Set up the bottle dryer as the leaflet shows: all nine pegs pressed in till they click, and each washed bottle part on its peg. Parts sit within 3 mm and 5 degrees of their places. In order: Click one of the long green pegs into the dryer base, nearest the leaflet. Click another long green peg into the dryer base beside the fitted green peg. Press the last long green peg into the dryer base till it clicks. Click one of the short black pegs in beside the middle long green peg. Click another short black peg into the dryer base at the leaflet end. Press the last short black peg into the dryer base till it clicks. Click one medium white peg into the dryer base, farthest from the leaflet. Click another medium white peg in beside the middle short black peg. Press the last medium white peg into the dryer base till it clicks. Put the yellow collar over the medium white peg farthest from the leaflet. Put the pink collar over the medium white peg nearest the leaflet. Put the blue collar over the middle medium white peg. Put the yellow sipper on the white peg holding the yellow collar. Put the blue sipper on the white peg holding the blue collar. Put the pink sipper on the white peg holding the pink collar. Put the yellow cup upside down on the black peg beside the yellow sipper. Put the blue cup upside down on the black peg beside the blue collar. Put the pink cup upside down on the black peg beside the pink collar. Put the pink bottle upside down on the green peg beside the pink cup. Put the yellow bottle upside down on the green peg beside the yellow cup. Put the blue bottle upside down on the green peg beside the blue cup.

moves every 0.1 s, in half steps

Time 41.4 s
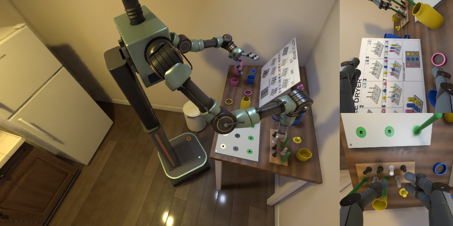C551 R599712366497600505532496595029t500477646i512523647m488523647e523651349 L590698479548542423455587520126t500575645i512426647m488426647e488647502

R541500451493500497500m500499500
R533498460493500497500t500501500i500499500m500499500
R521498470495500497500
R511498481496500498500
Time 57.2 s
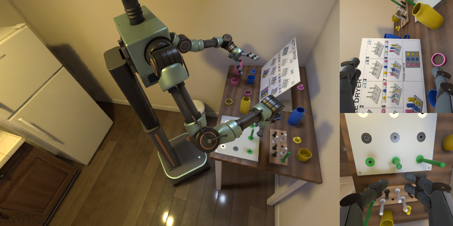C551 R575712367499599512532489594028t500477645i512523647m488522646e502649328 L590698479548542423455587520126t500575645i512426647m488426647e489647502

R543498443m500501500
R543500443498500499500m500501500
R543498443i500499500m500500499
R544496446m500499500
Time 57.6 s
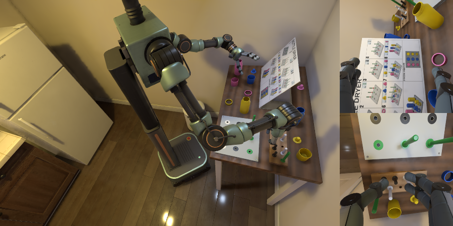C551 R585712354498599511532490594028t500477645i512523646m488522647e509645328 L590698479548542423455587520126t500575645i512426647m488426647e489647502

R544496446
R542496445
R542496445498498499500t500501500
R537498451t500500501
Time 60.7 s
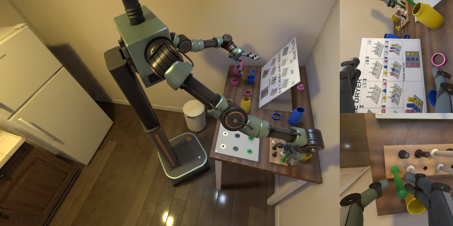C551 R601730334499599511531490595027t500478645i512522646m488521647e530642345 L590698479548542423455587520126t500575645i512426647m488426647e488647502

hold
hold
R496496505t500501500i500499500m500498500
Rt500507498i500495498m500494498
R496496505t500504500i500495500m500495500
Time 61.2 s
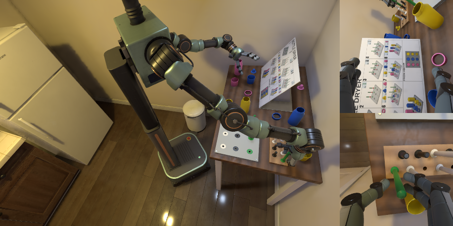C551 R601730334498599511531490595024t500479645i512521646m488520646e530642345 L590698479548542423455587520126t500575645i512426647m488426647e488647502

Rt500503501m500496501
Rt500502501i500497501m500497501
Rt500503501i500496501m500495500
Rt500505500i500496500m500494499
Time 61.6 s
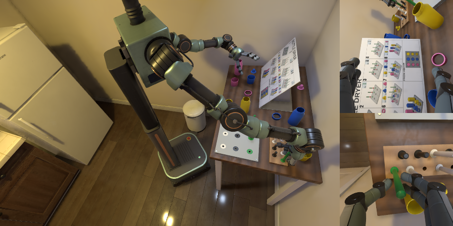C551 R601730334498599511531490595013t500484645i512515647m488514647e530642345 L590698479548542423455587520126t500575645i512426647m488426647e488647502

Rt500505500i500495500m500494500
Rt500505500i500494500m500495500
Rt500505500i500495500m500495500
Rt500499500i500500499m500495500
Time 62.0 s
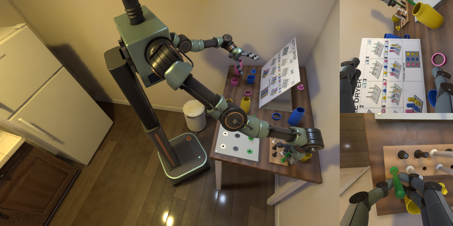C551 R601730334499599511531490595005t500488646i512512647m488508647e530642345 L590698479548542423455587520126t500575645i512426647m488426647e488647502

Rt500506497i500495497m500496498
Rt500513494i500488495m500492496
Rt500520490i500483493m500487493
Ri500482492
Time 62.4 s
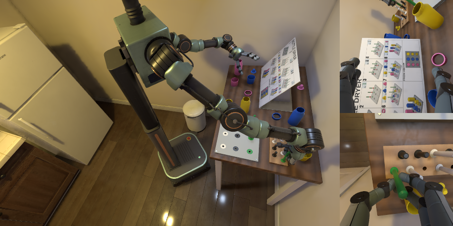C551 R601730334498599511531490595000t500492644i512512647m488500643e530642345 L590698479548542423455587520126t500575645i512426647m488426647e488647502

Rt500517491i500480492
Ri500480491
hold
hold
R495488502
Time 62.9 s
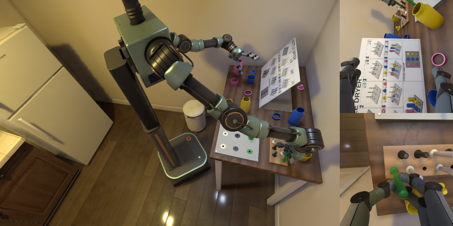C551 R601730334498599511531490595000t500492644i512512647m488499643e530642345 L590698479548542423455587520126t500575645i512426647m488426647e488647502

R495478502
R496466500
R497456501
R495448502
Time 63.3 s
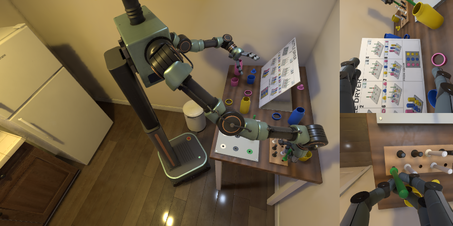C551 R601722335499599511531490595000t500492644i512512647m488499643e527643341 L590698479548542423455587520126t500575645i512426647m488426647e488647502

R490442502
R478448505
R462464515
R449482522
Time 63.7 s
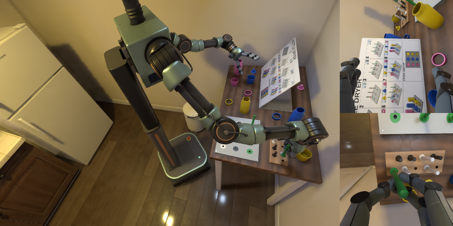C551 R596714337499599510531491595000t500492644i512512647m488499643e519642332 L590698479548542423455587520126t500575645i512426647m488426647e488647502

R442496523
R439504524
R441506525
R443504526
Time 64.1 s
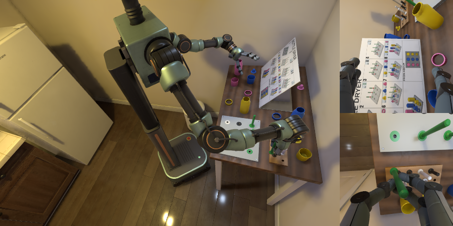C551 R584715342499599510531491595000t500492644i512512647m488499643e508640323 L590698479548542423455587520126t500575645i512426647m488426647e489647502

R443502526
R441500525
R443502526t500516492i500479490
R441504525
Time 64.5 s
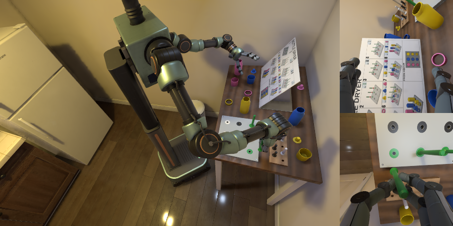C551 R572716347499599510531491595000t500492644i512512647m488499643e501636316 L590698479548542423455587520126t500575645i512426647m488426647e489647502

R442510523
R458518518
R478526509
R490524506
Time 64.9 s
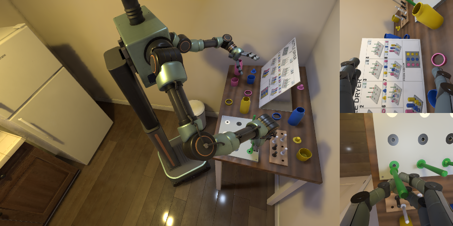C551 R564721350499599511531490595000t500492644i512512647m488499643e496635314 L590698479548542423455587520126t500575645i512426647m488426647e489647502

R496520505
hold
hold
R496496500500500500500
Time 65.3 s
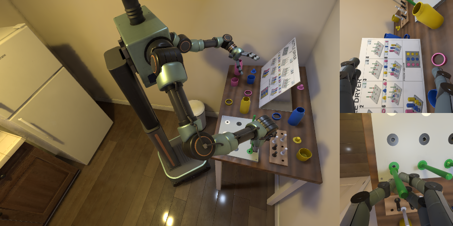C551 R565723351498599511531490595000t500492644i512512647m488499643e495638316 L590698479548542423455587520126t500575645i512426647m488426647e489647502

R496498500
hold
R496502500503500499500
R494506499506500501500
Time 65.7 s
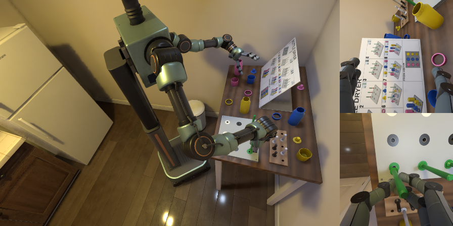C551 R564724351498599512531489594000t500492644i512512647m488499643e495638316 L590698479548542423455587520126t500575645i512426647m488426647e489647502

R492508498507500499500
R493508501507500499500
R493506501
R495506502
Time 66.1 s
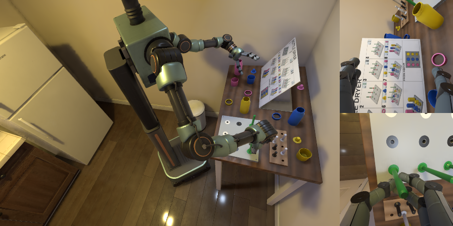C551 R563726351498599516531485594000t500492644i512512647m488499643e494638316 L590698478548542423455587520126t500575645i512426647m488426647e489647502

R497506501
R497504501
R497504501
R496504500
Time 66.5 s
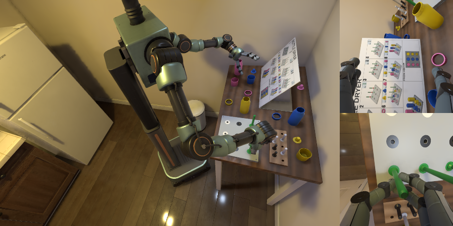C551 R563727351498599516531485594000t500492644i512512647m488499643e494640317 L590698479548542423455587520126t500575645i512426647m488426647e489647502

R496504500
R497504501
R497504501
R498506499
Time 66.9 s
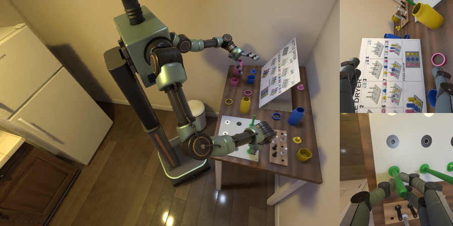C551 R563728351498599516531485594000t500493644i512512647m488499643e493641318 L590698479548542423455587520126t500575645i512426647m488426647e489647502

R498506499t500515492i500478489
R498508499
R496508500
R497496501
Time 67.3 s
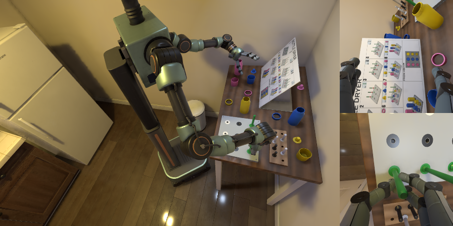C551 R563729351498599516531485594000t500493644i512512646m488499643e493642318 L590698479548542423455587520126t500575645i512426647m488426647e489647502

hold
hold
hold
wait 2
R496498500
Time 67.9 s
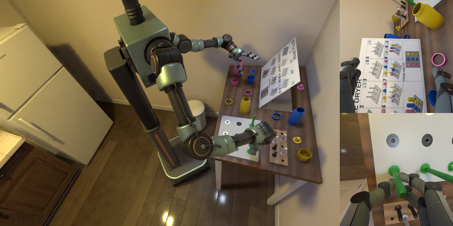C551 R563729351498599516531485594000t500492644i512511646m488499643e494642318 L590698479548542423455587520126t500575645i512426647m488426647e489647502

R496500500
R496502500
R497504501
R497506501
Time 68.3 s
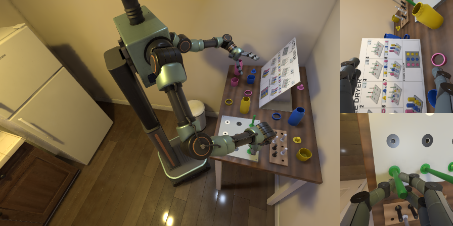C551 R563729351498599516531485594000t500492644i512511646m488499643e493642318 L590698479548542423455587520126t500575645i512426647m488426647e489647502

R497508501
R497510501
R497510501
R496512498t500514493
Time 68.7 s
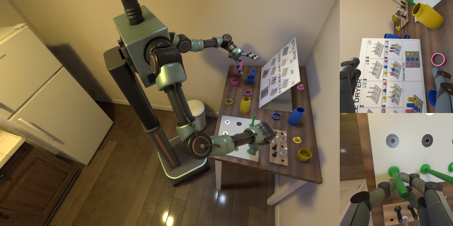C551 R563730351498599516531485594000t500493644i512512646m488499643e493643319 L590698479548542423455587520126t500575645i512426647m488426647e489646502

R498512499
R498510499
R496512498
hold
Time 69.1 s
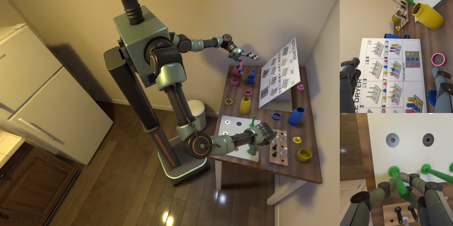C551 R564731351498599516531485594000t500493644i512512646m488499643e493644320 L590698479548542423455587520126t500575645i512426647m488426647e489646502

hold
hold
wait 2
R494506499
R495502497
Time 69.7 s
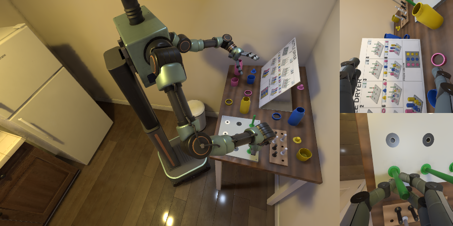C551 R564731351499599516531485594000t500493644i512512646m488499643e493643320 L590698479548542423455587520126t500575645i512426647m488426647e489646502

R496500498
R496498498
R496494500
R496492500
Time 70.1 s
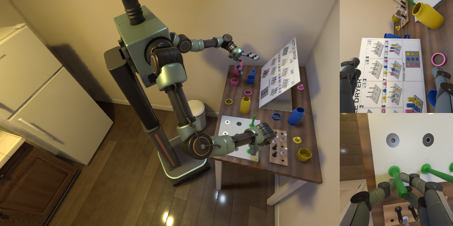C551 R563730351498599516531485594000t500492644i512512646m488499643e493643319 L590698479548542423455587520126t500575645i512426647m488426647e489647502

R496492500
R497492501
hold
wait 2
R497496501t500515493i500477488
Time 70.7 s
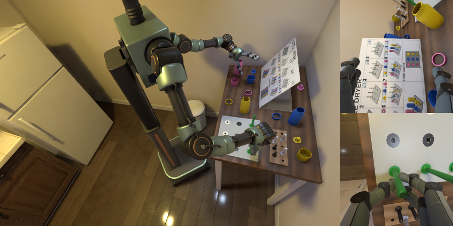C551 R564730351498599516531485594000t500492644i512511646m488499643e493642319 L590698479548542423455587520126t500575645i512426647m488426647e489647502

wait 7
Rt500511496i500484493m500495498
Rt500503499i500495498m500499499
Rt500499500i500501500m500501500
R497498501t500498500i500502500m500502500
Rt500497500i500503500m500503500
Rt500495499i500504499m500506500
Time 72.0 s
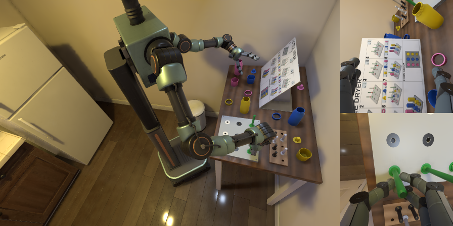C551 R564730350498599516531485594000t500490645i512514647m488500643e493643319 L590698479548542423455587520126t500575645i512426647m488426647e489647502

Rt500486500i500512499m500518502
Rt500488500i500509500m500518503
Ri500505501m500515503
hold
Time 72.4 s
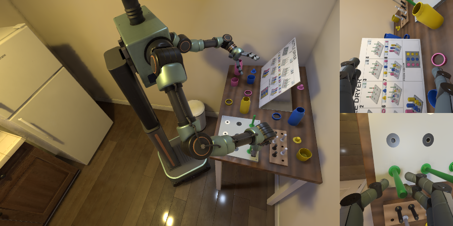C551 R564730350498599516531485594027t500477645i512524647m488518646e493643319 L590698479548542423455587520126t500575645i512426647m488426647e489647502

Ri500499500m500504501
hold
hold
Rm500501500
hold
R497498501
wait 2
R497496501
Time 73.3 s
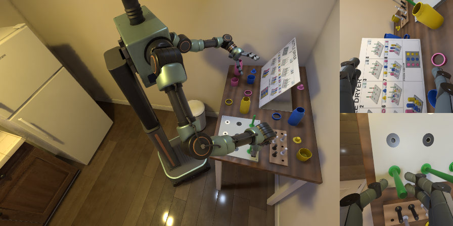C551 R564730351498599516531485594029t500476645i512523647m488522647e493643319 L590698479548542423455587520126t500575645i512426647m488426647e489647502

R497486501
R496472500
R496456500
R498446499
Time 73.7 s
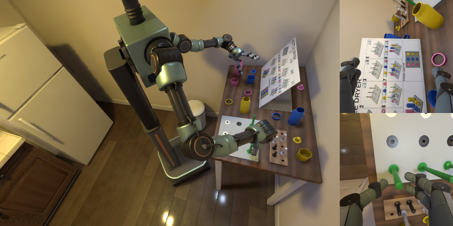C551 R563725350499599516531485594029t500476645i512523647m488522647e494638315 L590698479548542423455587520126t500575645i512426647m488426647e489647502

R500432500
R505428503502504501500
R514450502500516500500
R523476502500528500500i500499500
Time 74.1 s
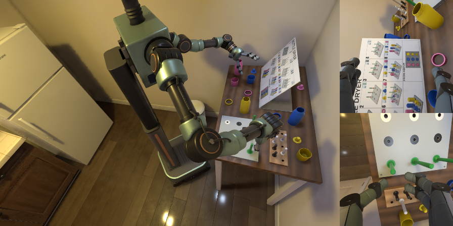C551 R566713351499599516536485592029t500476645i512523647m488522647e500623308 L590698478548542423455587520126t500575645i512426647m488426647e489647502

R532490502500534500500
R535496501500534500500
R535498501499532502500t500501500
R535500501497534501500t500499500
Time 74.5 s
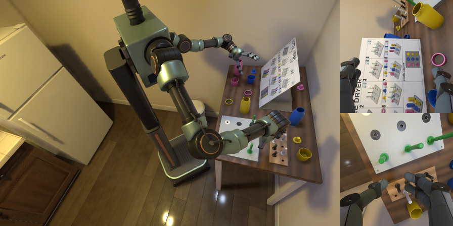C551 R575712351503599515560486578028t500476645i512522647m488522647e501631313 L590698479548543423455587520126t500575645i512426647m488426647e489647502

R537498502498534499500t500503499i500497499m500497499
R534498503498534499500t500501500i500501500m500499500
R537496502498534499500i500501500
R537496502498534499500t500498501i500501500
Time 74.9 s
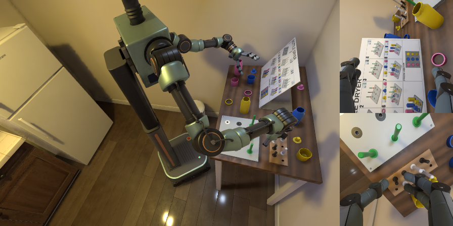C551 R584712351506599513579487560027t500477645i512522646m488521646e504638319 L590698479548542423455587520126t500575645i512426647m488426647e489647502

R537496502498534499500t500500501
R534498503498534499500
R534498503498532499500t500501500
R532500502498532499500
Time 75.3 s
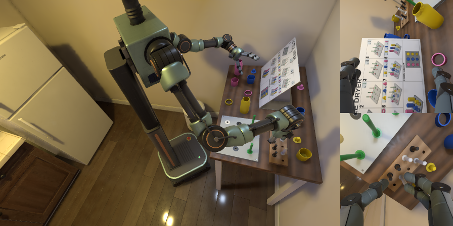C551 R593712352509599510591487539027t500477646i512522646m488521647e508644326 L590698479548542423455587520126t500575645i512426647m488426647e489647502

R528514502498528499500
R521530503498520499500
R508542502500512500500
R499546502
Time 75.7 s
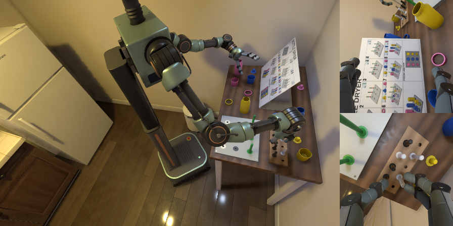C551 R597720352510599509596488526027t500478645i512522646m488521647e512648334 L590698479548542423455587520126t500575645i512426647m488426647e488647502

R495538502498500499500
R496526503
R497512501
hold
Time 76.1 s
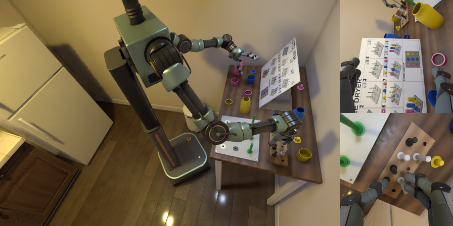C551 R597725352510599508596488527027t500478645i512522646m488521647e512651337 L590698479548542423455587520126t500575645i512426647m488426647e488647502

R497498501
hold
Rt500501500
R497502501i500499500m500499500
R496508503i500501500m500499500
R496518503t500504499i500498499m500497499
